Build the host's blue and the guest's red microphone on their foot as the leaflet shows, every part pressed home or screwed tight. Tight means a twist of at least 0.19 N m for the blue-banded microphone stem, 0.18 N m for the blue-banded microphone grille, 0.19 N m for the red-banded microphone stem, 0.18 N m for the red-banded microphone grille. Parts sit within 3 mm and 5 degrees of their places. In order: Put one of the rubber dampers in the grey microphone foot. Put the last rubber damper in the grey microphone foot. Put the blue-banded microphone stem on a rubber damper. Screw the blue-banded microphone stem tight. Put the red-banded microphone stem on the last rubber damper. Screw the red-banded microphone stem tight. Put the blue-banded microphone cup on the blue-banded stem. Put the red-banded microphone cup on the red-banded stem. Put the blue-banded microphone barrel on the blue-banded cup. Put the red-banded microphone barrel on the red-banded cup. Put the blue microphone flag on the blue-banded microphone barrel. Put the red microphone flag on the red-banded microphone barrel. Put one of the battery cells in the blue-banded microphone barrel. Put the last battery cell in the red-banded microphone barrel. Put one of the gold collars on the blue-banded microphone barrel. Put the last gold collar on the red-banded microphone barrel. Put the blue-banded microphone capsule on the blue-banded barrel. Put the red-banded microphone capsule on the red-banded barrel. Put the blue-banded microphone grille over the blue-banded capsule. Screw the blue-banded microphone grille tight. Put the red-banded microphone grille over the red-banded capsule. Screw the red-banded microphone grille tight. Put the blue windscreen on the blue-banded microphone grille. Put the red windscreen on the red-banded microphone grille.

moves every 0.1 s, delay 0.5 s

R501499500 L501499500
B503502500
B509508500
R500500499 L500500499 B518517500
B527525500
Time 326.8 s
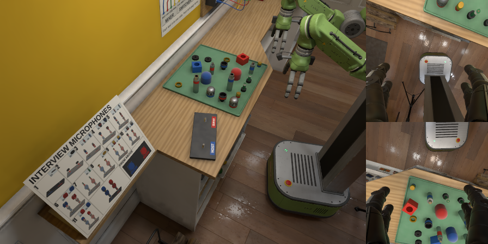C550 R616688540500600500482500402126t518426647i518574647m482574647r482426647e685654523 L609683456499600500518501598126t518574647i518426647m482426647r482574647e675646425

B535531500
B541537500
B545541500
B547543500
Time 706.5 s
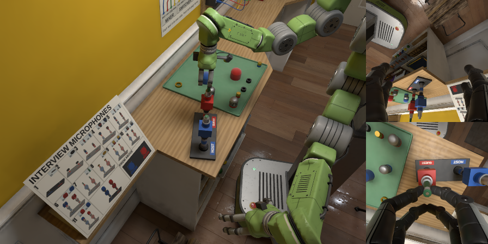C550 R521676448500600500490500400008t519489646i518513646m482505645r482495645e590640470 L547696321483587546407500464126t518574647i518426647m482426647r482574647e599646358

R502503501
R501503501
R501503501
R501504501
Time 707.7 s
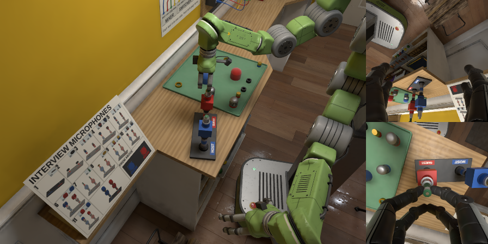C550 R521681448500600500490500400008t519489646i518513646m482505645r482495645e590643470 L547696321483587546407500464126t518574647i518426647m482426647r482574647e599646358

R501502501
R501501500
R501501500
hold
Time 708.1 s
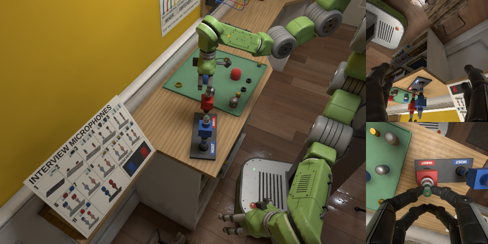C550 R521683448500600500490500400008t519489646i518513646m482505645r482495645e591644470 L547696321483587546407500464126t518574647i518426647m482426647r482574647e599646358

hold
Rt499512495i501483493m500485493r500515493
Rt500504498i500494498m500495498r500505498
Rt500499500i500501500m500501500r500499500
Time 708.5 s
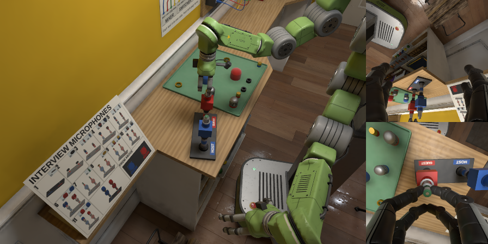C550 R521684448500600500490500400008t519489646i518513646m482505645r482495645e591645470 L547696321483587546407500464126t518574647i518426647m482426647r482574647e599646358

Rm500501500r500499500
Rt500499500i500502500m500502500r500498500
R501500501t500498500i500502500m500502500r500498500
Rt500495500i500506500m500507500r500493500
Rt500488499i500511500m500514500r500486500
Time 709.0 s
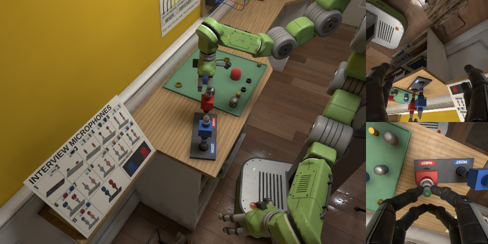C550 R521684448500600500490500400009t519488647i518513646m482506646r482494646e591645470 L547696321483587546407500464126t518574647i518426647m482426647r482574647e599646358

Rt500488500i500513500m500517501r500483501
Ri500508500
Ri500503500m500508501
hold
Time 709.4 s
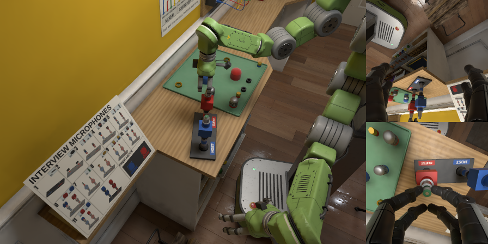C550 R520684448500600500490500400014t519486647i518515646m482508646r482491646e591645470 L547696321483587546407500464126t518574647i518426647m482426647r482574647e599646358

Rm500502500
Rr500499500
hold
hold
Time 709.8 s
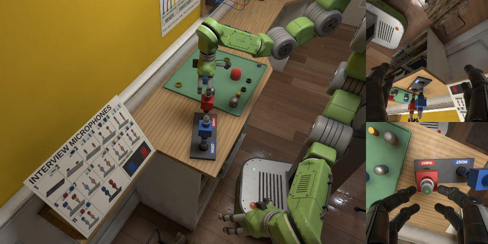C550 R521684448500600500490500400038t519473647i518527647m482524646r482475647e591645470 L547696321483587546407500464126t518574647i518426647m482426647r482574647e599646358

R502496501
R502491501
R501485501
R502481503
R505487513
R509496525
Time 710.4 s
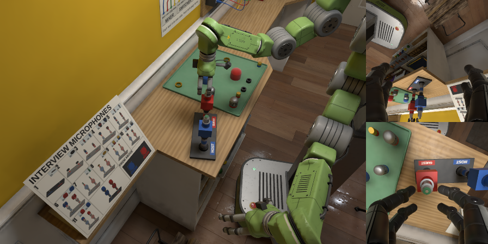C550 R521683448500600500490500400038t519473647i518527647m482527647r482473647e591645470 L547696321483587546407500464126t518574647i518426647m482426647r482574647e599646358

R514505536
R516510543
R517514545
R516514545
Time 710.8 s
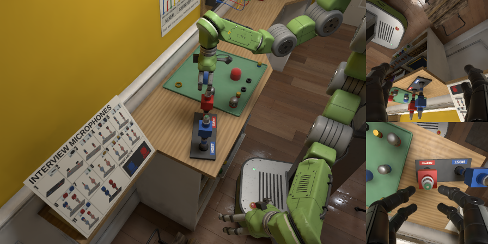C550 R521677450500600500490500400038t519473647i518527647m482527647r482473647e591642471 L547696321483587546407501464126t518574647i518426647m482426647r482574647e599646358

R516514545
R516514545
R517514544
R518514545
